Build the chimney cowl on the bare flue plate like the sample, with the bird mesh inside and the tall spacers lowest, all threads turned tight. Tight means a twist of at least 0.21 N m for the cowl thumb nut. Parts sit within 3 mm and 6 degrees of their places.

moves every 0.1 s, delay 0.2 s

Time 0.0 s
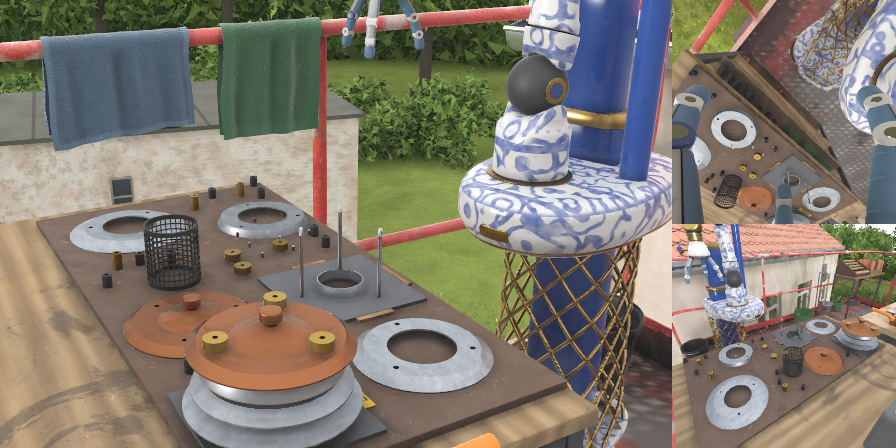C521 R518561640500600501571500430142t500418647i571541647m429541647e600493634

hold
B503500497
B510501491
B519502483
B528502474
B535502467
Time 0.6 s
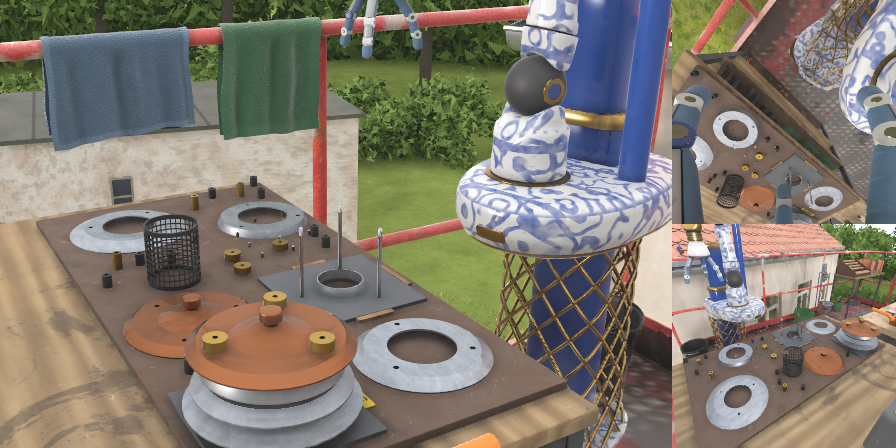C521 R517561640500600500570500429142t500418647i571541647m429541647e599493632

B540502463
B542502460
B543502459
B542502461
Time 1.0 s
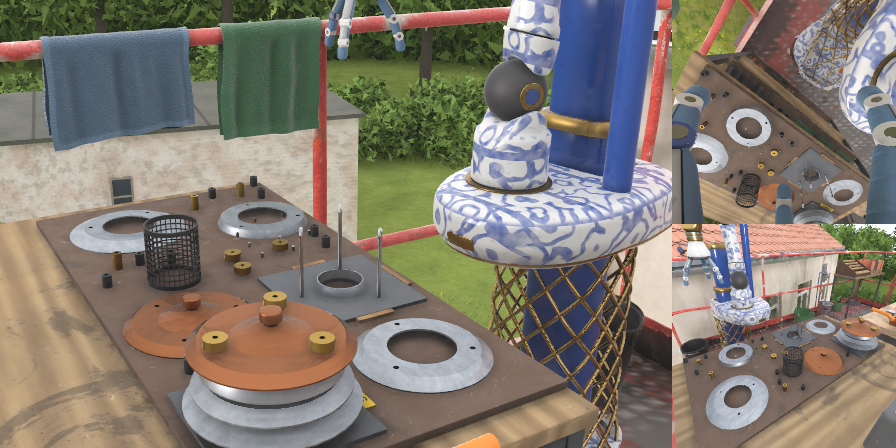C521 R506561637500600501562500421142t500418647i571541647m429541647e589493621

B539502464
B533502469
B526502476
B517502484
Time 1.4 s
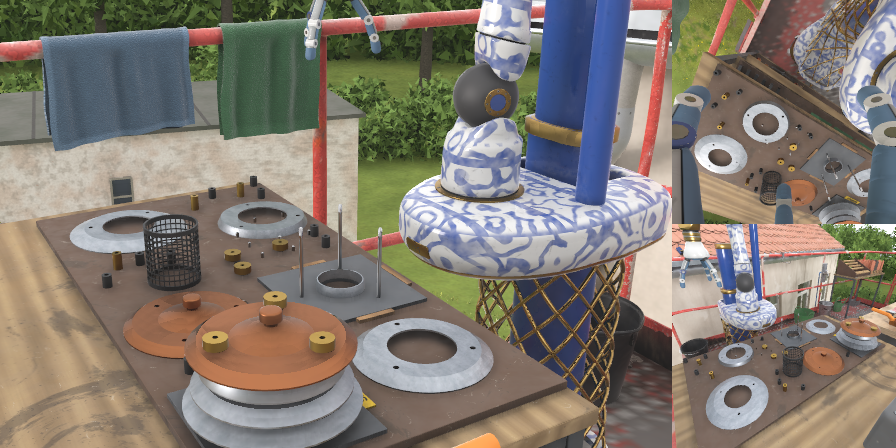C521 R495561634500600501552500415142t500418647i571541647m429541647e574493609

B508501493
hold
hold
hold
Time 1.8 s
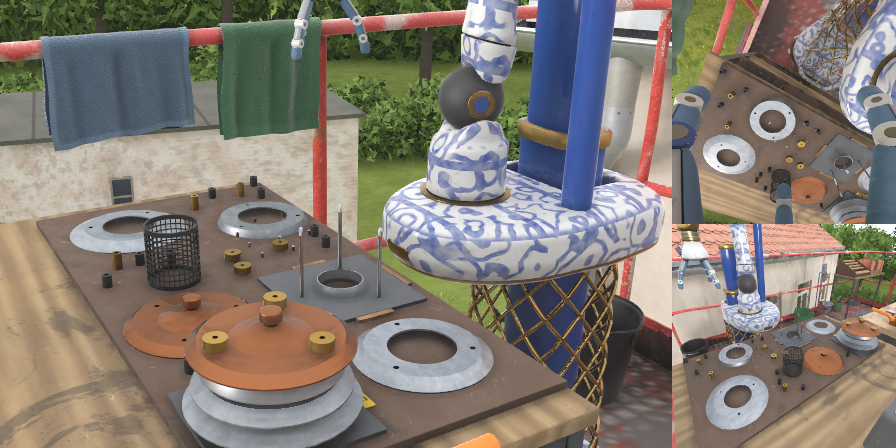C521 R491561634500600501549500413142t500418647i571541647m429541647e568493605

hold
R499494499500501500500t500504500i496498500m504498500
R498489498500503500500t500510500i492495500m508495500
R492493492500508500500t500512500i490494500m510494500
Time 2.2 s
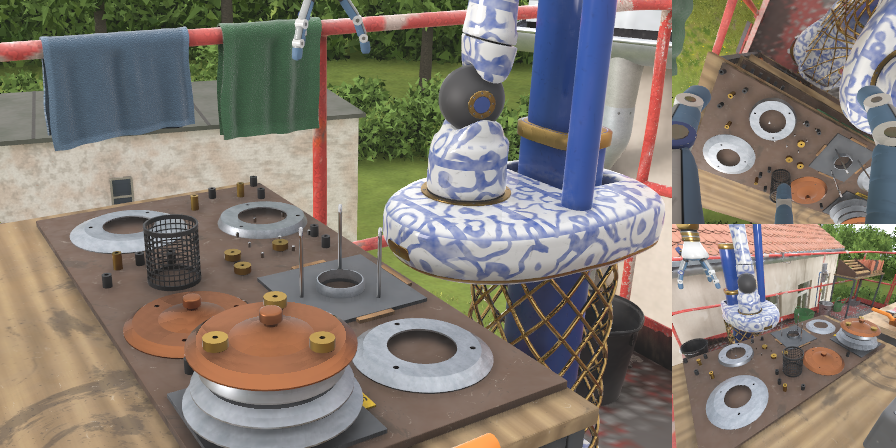C521 R491561634500600501549500413142t500418647i571541647m429541647e568493605

R484501484500516500500t500510500i491495500m509495500
R475510476500524500500t500507500i491495500m509495500
R469517470500530500500t500505500i491495500m509495500
R467521467500534500500t500505500i491495500m509495500
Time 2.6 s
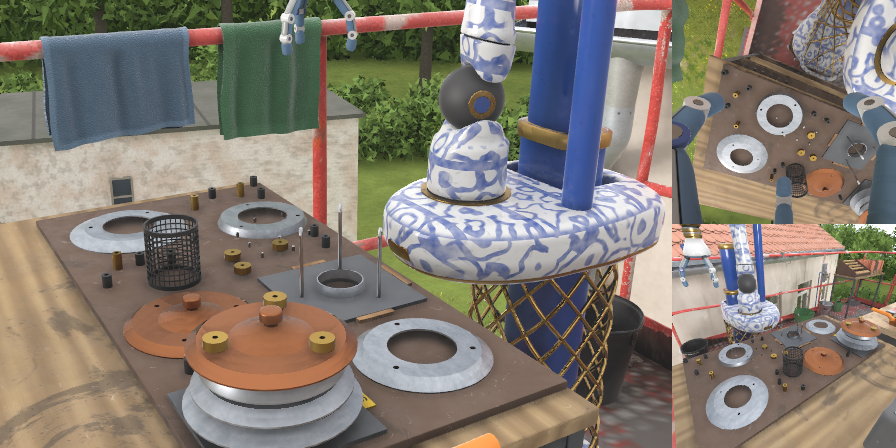C521 R486560629500600501531501405120t500432647i559534647m441534647e565493604

R466521467500535501500t500506500i491495500m509495500
R466520466500535501500t500507500i491495500m509495500
R466520466499534501500t500508500i491494500m509495500
R465521467499534501500t500508500i490494500m510494500
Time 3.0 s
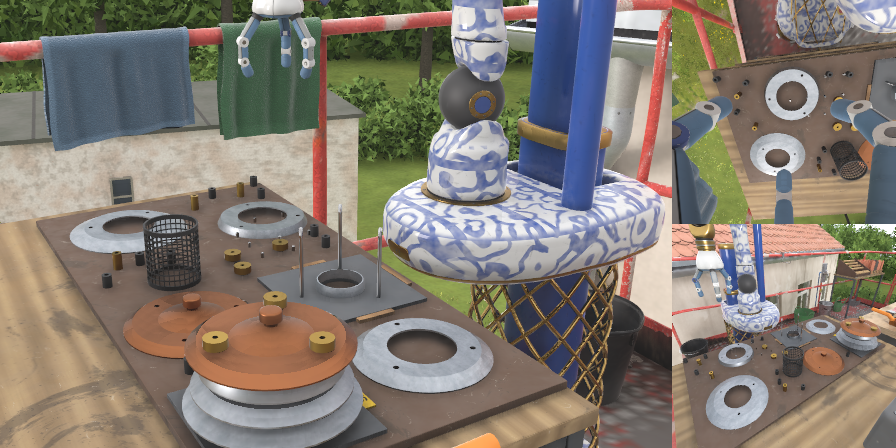C521 R471569614501600501480501402099t500439647i548528647m452528647e553493600

R465521466499535501500t500508500i490494500m510494500
R466521466500535501500t500508500i489494500m510494500
R466520466500535501500t500508500i489494500m511494500
R466520466500535501500t500511500i489494500m511494500
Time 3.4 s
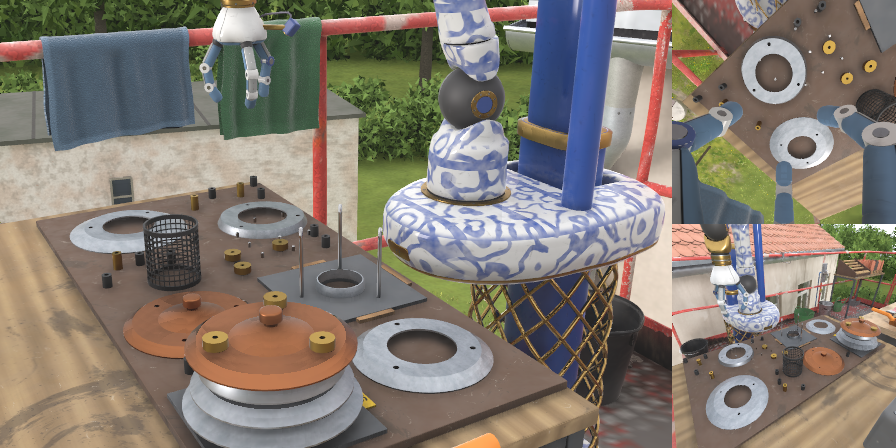C521 R456579599501600500433501426074t500449647i537521647m463521647e537495595

R465521467500534501500t500512499i489493499m511493499
R465521467499534501500t500513499i495497499m505497499
R465520466499535502500t500513500i495497500m505497500
R465520466500535502500t500512500
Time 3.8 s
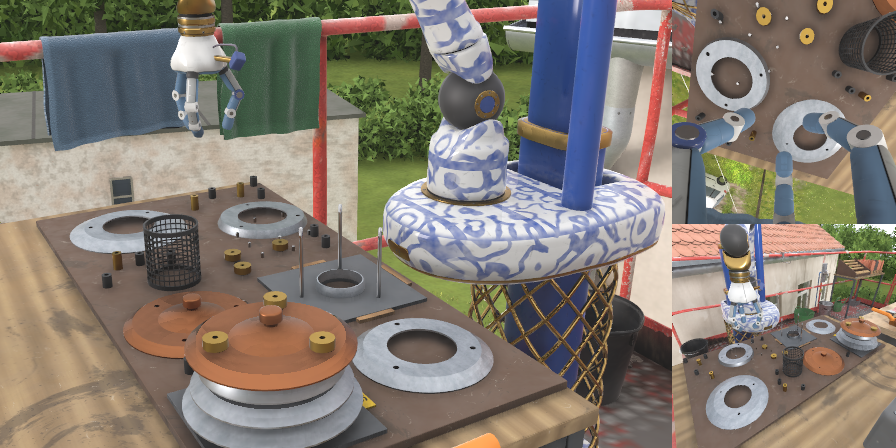C521 R442587586501600501407502464050t500460647i525515647m474515647e521501587

R465520466500535501500t500502499i495497498m505497498
R465520466499534501500t500510496i484491493m517491493
R466520467500534501500t500502499i498499499m502499499
R467520468500533501500t500510497i491495496m509495496
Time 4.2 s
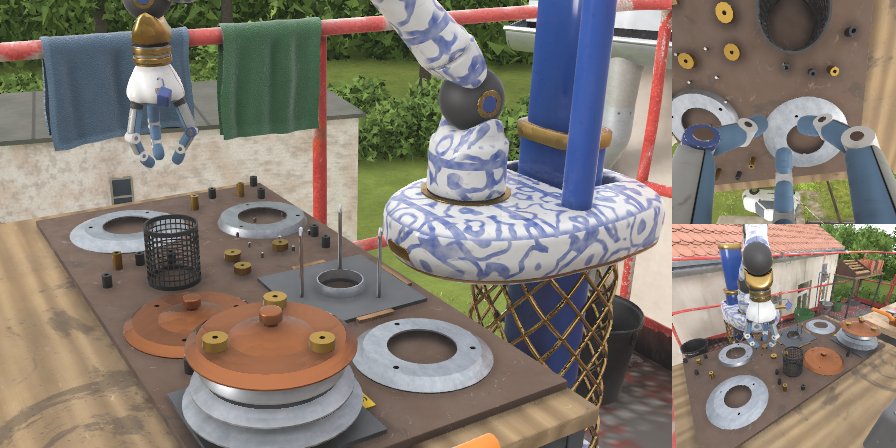C521 R427596571501600501402501518033t500474646i520512646m479512646e506513577

R469521470500530502500t500497502i508505503m492504503
R478525479499522502500t500498502i507504503m493504503
R487529488499512501500
R494530496500505501500t500499501
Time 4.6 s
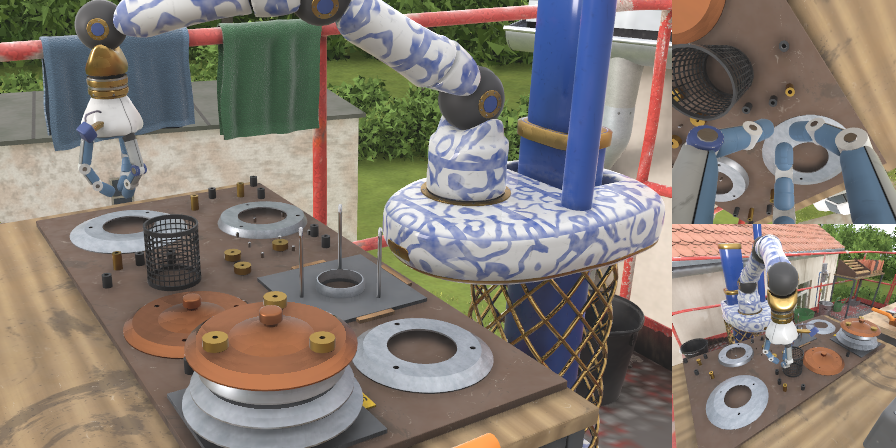C521 R412608556501600501425500566021t500479645i515508644m485508644e493531568

R498529499
R500522500e499507494
R500513500
R500506500
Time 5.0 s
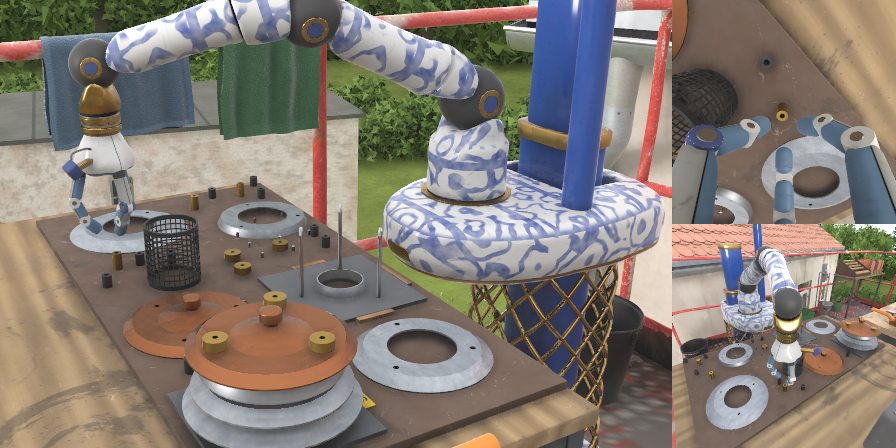C521 R410621554500600500430500571031t500476646i520512646m480512646e488539566

hold
hold
hold
R501505501t500501500i499499500m501499500
R502512502t500505498i493496497m507496497
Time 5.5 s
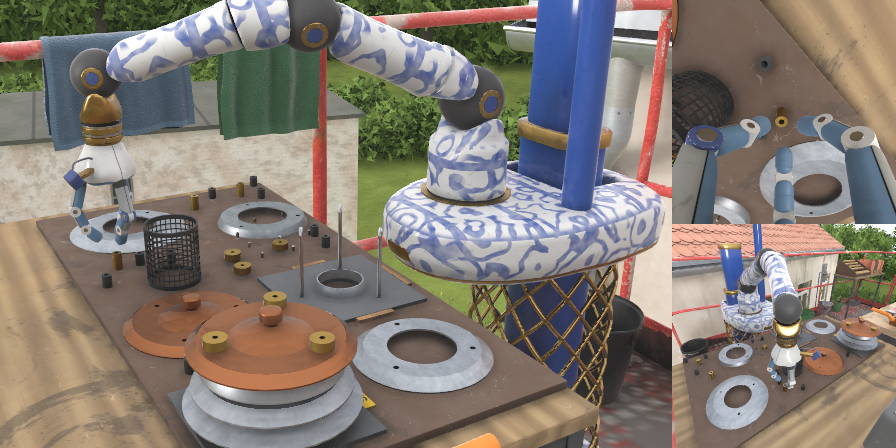C521 R409623554500600500430500571031t500476646i520512646m480512646e488540565

R502516501t500501500i498499500m502499500
R501517500t500505498i493496497m507496497
R500514500t500499501i502501501m498501501
R500509500
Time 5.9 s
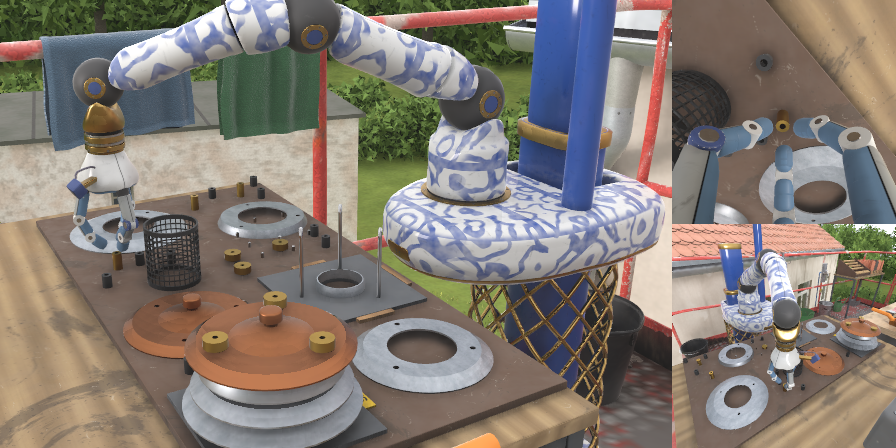C521 R410628554500600500430500571023t500479645i516509645m484509645e488541564

R500504500m496502502
hold
R500500500t500502501i499500501m501499501
Rt500504500i497498500m504498500
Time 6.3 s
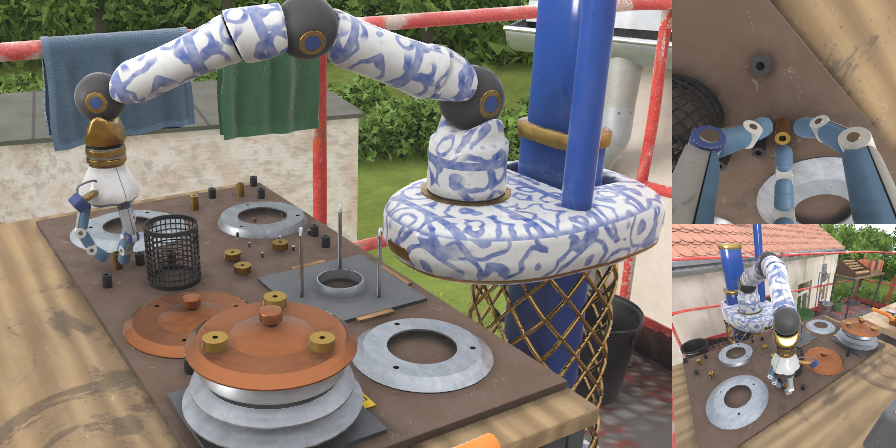C521 R410632554500600500430500571024t500479646i517510646m483510646e487543564

Rt500505500i496498500
Rt500506500i496498500m505497500
Rt500505500i496498500m504498500
Rt500505500i496498500m504498500
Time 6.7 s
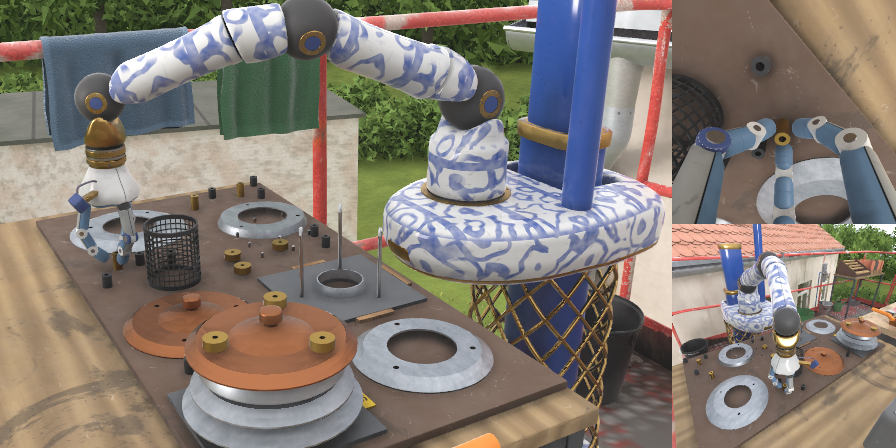C521 R410632554500600500430500571018t500483647i515509646m485509646e487543564

Rt500506500i496498500m505497500
Rt500501499i499500499m501499499
Rt500505497i493496496m507495496
Rt500510494i487492492m513492491
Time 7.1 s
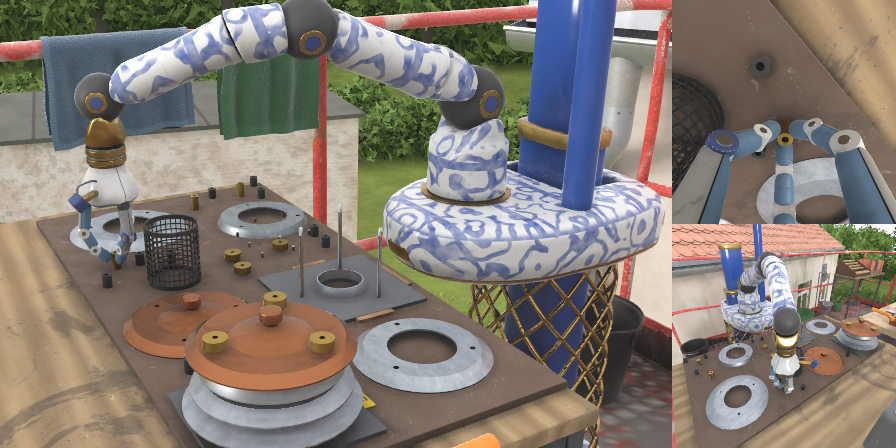C521 R410632554500600500430500571012t500487647i512507647m488507647e487543564

Rt500513493i484490490m517490489
Ri485491491
R501499500m516492491
R501494500
